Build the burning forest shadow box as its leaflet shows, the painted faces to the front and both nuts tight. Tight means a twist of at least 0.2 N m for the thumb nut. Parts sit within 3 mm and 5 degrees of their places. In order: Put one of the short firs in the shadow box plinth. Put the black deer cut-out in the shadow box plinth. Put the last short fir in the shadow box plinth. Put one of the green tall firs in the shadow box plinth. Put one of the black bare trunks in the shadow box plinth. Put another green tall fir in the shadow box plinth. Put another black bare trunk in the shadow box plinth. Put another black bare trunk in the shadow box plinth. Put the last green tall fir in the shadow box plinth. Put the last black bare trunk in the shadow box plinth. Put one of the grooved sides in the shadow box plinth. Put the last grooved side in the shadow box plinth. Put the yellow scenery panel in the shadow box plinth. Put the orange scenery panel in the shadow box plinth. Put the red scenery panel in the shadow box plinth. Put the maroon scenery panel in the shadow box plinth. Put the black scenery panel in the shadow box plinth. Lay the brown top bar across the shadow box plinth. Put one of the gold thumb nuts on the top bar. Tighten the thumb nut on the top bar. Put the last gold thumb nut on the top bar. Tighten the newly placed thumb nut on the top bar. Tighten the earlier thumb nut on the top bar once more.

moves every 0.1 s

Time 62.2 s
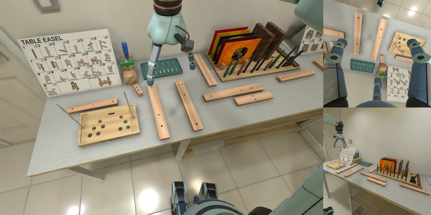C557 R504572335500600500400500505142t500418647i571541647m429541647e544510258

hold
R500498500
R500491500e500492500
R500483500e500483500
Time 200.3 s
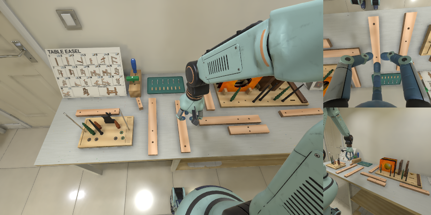C557 R531634326499600499415499552016t500482645i514508644m487507644e547510265

R545504525501502499500t500497502i503502502m497502502
R546504523501502499500t500495503
R548504523500502499500
R548503525500502499500
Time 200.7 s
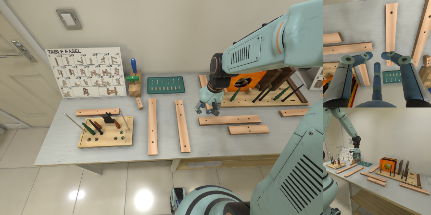C557 R552635336499600499417499555025t500479647i518510646m483510646e552513272

R547502527
R549502527500502498500
R551503528t500501500i499500500
R551503528501502499500
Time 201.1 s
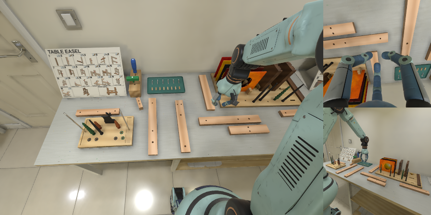C557 R573636347499600499418500557025t500479647i518511647m482510647e559517280

R550504527501502499500
R548503526501502499500
R546503526500502499500i500499500
R545503526500502500500
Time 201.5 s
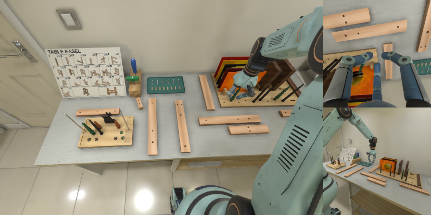C557 R594637358500600499420500560024t500480647i517510647m482510647e569525289

R544504527501502500500
R539506530501502499500
R529509533
R519510533
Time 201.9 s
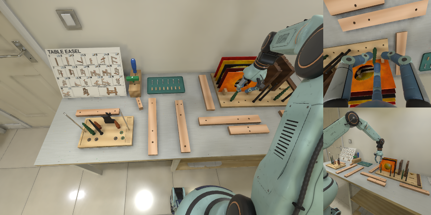C557 R609640371499600499421500562024t500480647i517510647m482510647e578536299

R511509530
R506506523
R504505516
R502502508
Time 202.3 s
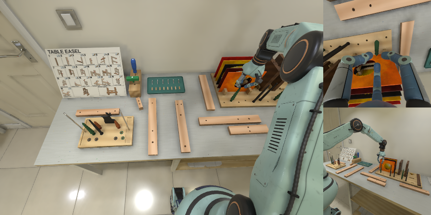C557 R612643379500600499421500562024t500480647i517510647m482510647e581546306

hold
hold
hold
hold
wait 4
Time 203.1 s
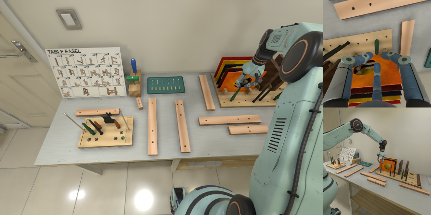C557 R612643380500600500421500561024t500480647i517510647m482510647e581547306

R500502500
R500504500
R500506499
R500508499
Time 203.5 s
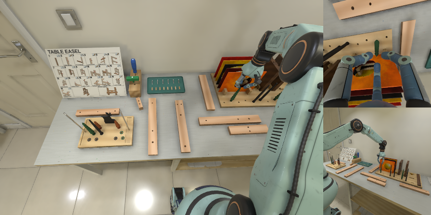C557 R612645380500600500421500561024t500480647i517510647m482510647e581547306

R500511499
R500512500
R500511500
R500509500
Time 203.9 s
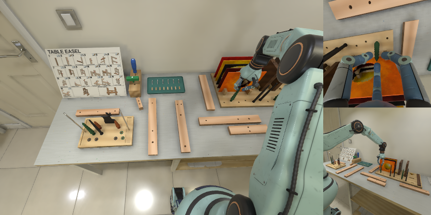C557 R612649380500600500421500561024t500480647i517510647m482510647e581549307

R500507500
R500504500
R500502500
hold
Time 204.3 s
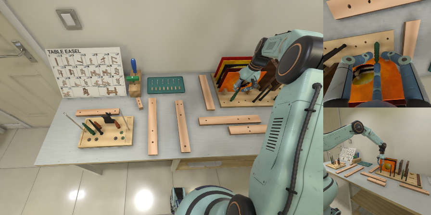C557 R612651380500600500421500561024t500480647i517510647m482510647e581550308

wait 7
R501501499t500503499i497499499m503498499
R501501498t500506498i493496497m507496497
R501500498t500505500i496498500m504497500
Rt500504501m503498501
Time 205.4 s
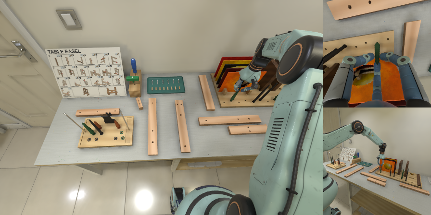C557 R612651379500600500421500561014t500485646i513507645m487508645e582549308

Rt500503501i499499502m502499502
Rt500505500i497498500m504498500
Rt500505500i496498500m505497500
Rt500505500i495497500m505497500
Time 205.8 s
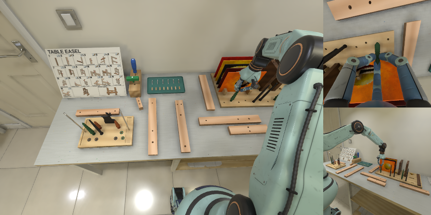C557 R612651379500600500421500561010t500488647i512507647m489507647e582549307

Rt500505497i493496496m508496496
Rt500511493i485491490m515491489
Rt500516490i479488485m521488484
Rt500515491i480489487m519489486
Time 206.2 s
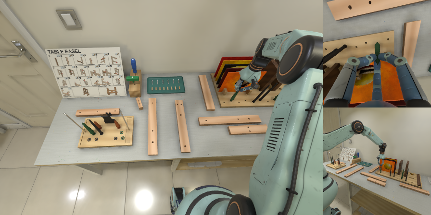C557 R612651379500600500421500561006t500490646i511506646m491506646e582549307

Ri481490487
hold
hold
R500498500
R500496500
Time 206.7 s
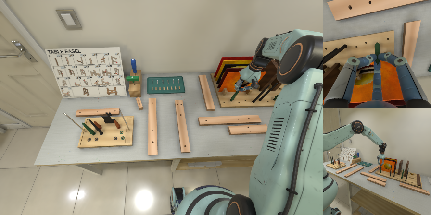C557 R612651379500600500421500561006t500490646i511506646m491506646e582549307

R500494500
R500493500
R500491500
R500489499
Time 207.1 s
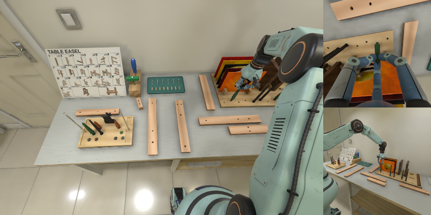C557 R612647379500600500421500561006t500490646i511506646m491506646e581548307

R501489499
R501491500
R500494501
R499496501
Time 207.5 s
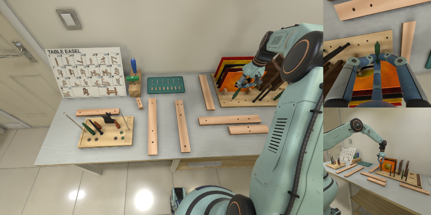C557 R613644379500600500421500562006t500490646i511506646m491506646e581546306

hold
hold
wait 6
R499497494
R498494487
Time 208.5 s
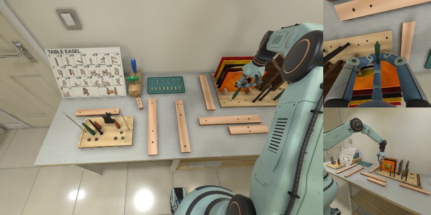C557 R612643378500600500421500561006t500490646i511506646m491506646e581545305

R496490478
R493489471
R488490465
R482492461
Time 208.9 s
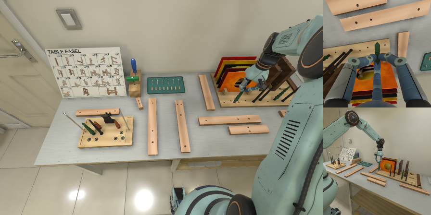C557 R609639366500600500421500562006t500490646i511506646m491506646e578534297

R475494458
R470496458
R465497463
R460498469
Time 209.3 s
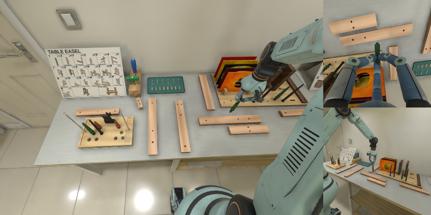C557 R596637349500600501421500562006t500490646i510506646m491506646e570522284

R455498475
R452498478499499501500
R450499479
R449500479
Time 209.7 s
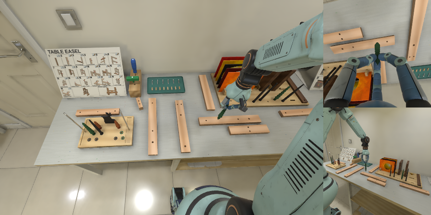C557 R576637339500600500421500561006t500490646i510506646m491506646e561515276

R449499479
R450497480
R448498478
R448499478499499501500
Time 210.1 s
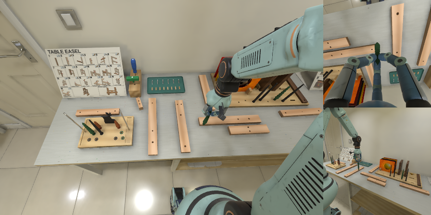C557 R553636329501600500421500561006t500490646i510506646m491506646e553511268

R448500478
R449501478i480491487m518488487
R449501479
R451500480
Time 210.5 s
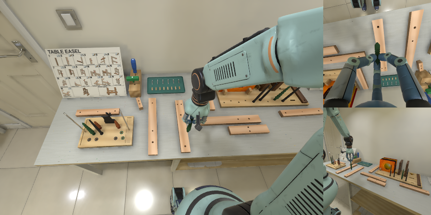C557 R531636320501600500420501560006t500490646i510506646m490505646e548509263

R450500480500499502500
R450501480
R449500481
R448499482
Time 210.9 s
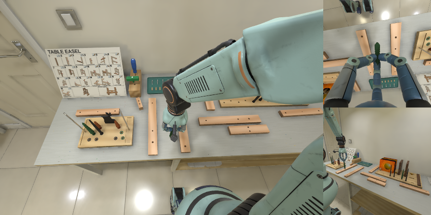C557 R513636312500600500420500559006t500490646i510506646m490505646e542509261

R448499486
R449500490499499501500
R448500493
R447500495
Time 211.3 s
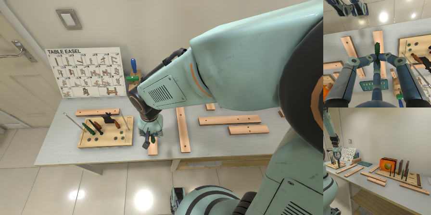C557 R488636306500600500419500559006t500490646i510506646m490505646e533512264

R445500497
R444501498
R444501500
R445500502
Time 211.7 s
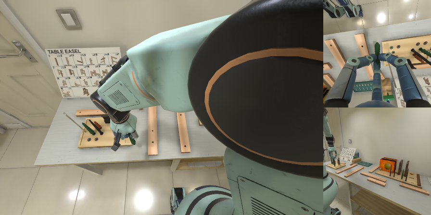C557 R467636305500600500419500559006t500490646i510506646m490505646e519518268

R451501505
R459504511
R473508521
R486512530
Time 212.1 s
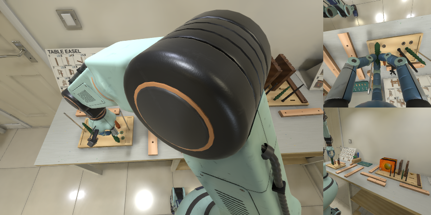C557 R447638310500600499419500559006t500490646i510506646m490505646e508526273

R495513534
R501511531
R502508523
R501505516
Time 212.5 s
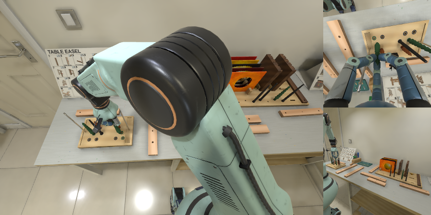C557 R446642323499600499419500559006t500490646i510506646m490505646e505532280

R500502508i481490487m519490487
hold
hold
hold
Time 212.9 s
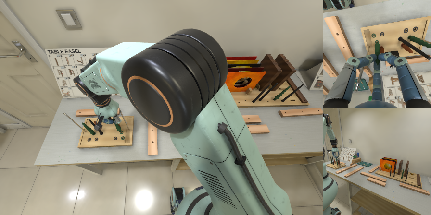C557 R446643325499600499419500559006t500490646i510506646m490505646e504533281

hold
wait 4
R501503500
R502505501
R502506501
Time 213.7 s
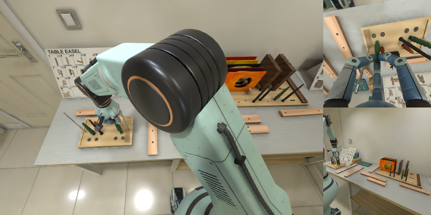C557 R446644325499600500419500559006t500490646i510506646m490505646e504534281

R501505501
hold
hold
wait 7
R499501499
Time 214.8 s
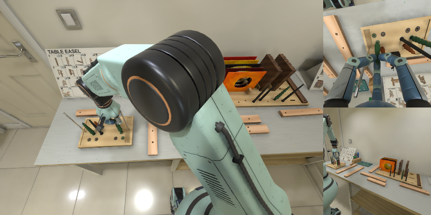C557 R446645325499600500419500559006t500490646i510506646m490505646e504534281

R498502499
R499502499
R500502500
R500503501
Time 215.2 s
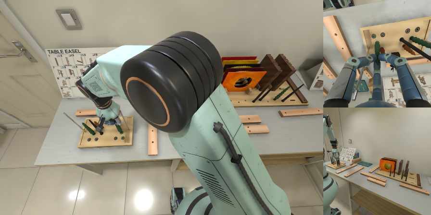C557 R446646325499600500419500559006t500490646i510506646m490505646e504534282

R500503501
R500503500
R500503499
R500503500
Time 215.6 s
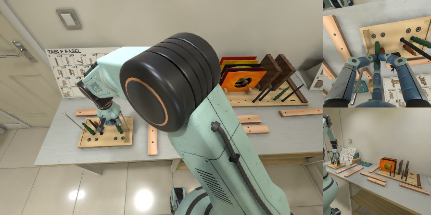C557 R446647325499600500419500559006t500490646i510506646m490505646e503535282

R500504500
R500504500
R500503500
R499503501
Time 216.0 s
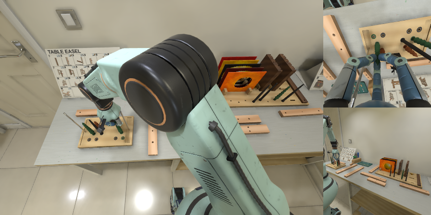C557 R446649325499600500419500559006t500490646i510506646m490505646e503536282

R499503501
R500503500
R501504499
R500500500
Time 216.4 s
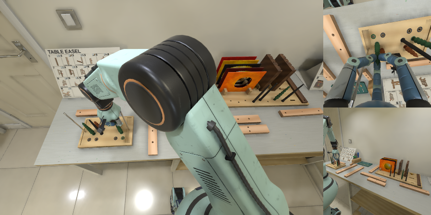C557 R446650326499600500419499559005t500490646i510506646m491505646e502536283

hold
hold
hold
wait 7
Rt500512494i483490489m518491489
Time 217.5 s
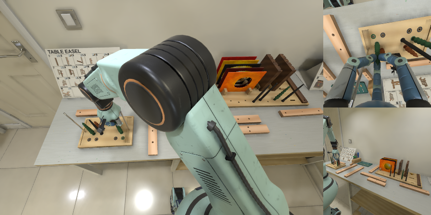C557 R446650326499600500419500559006t500490646i510506646m491506646e502536283

Rt500505497i492495495m508496495
R500500500t500499500i501500500m499500500
Rt500498500i502501500m498501500
Rt500496500i503502500m496502500
Rt500490500i508505500m492505500
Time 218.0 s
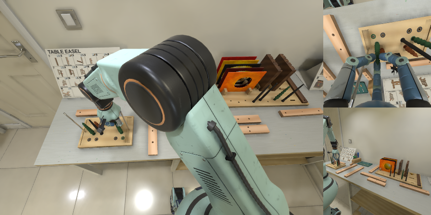C557 R446649325499600500419500559010t500488646i512507646m488507646e503536283

Rt500490500i508505500m492505500
Ri505503500m495503500
Rt500498500
hold
hold
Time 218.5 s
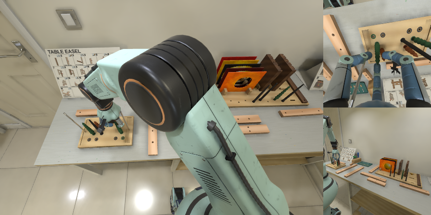C557 R446650325499600500419500559028t500478646i519511646m481511646e503536283

R501493500
R501486501
R500478500
R499471498
